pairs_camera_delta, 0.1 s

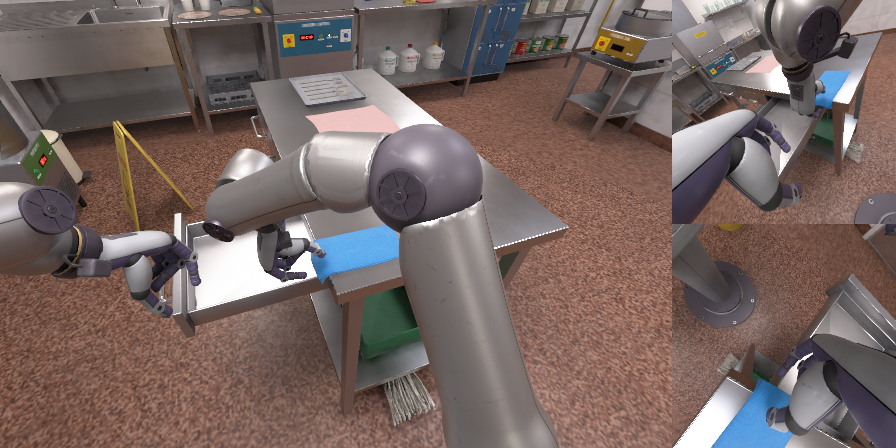R -56 81 677, 68 28 68, -66 63 40, 23, tips 16 20 137, 25 82 138, 6 36 99, -11 31 88. L -254 111 525, 21 79 58, -26 61 -74, 24, tips 16 -20 137, 25 -83 138, 6 -36 98, -11 -31 88. Camera 1449, 0 -73 -69

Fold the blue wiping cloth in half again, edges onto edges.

R: position x=+0 y=+1 z=+3 rotation rx=+1.0 ry=+0.0 rz=+0.4 grip=+1 thumb thumb_x=+0 thumb_y=+0 thumb_z=+0 index index_x=+0 index_y=+0 index_z=+0 middle middle_x=+0 middle_y=+0 middle_z=+0 ring ring_x=+0 ring_y=+0 ring_z=-1 | L: grip=-1 thumb thumb_x=+0 thumb_y=+0 thumb_z=+0 index index_x=+0 index_y=+0 index_z=+0 middle middle_x=+0 middle_y=+0 middle_z=+0 ring ring_x=+0 ring_y=+0 ring_z=+0
